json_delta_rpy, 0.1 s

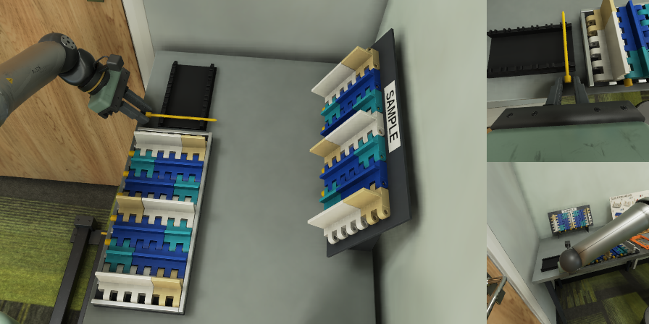R 280 659 843, 64 0 -77, 0 -100 0, 20. Base. Camera 568 16 1695, -5 53 -84, 99 10 0

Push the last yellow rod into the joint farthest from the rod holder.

{"arm": {"grip": 0.01}}
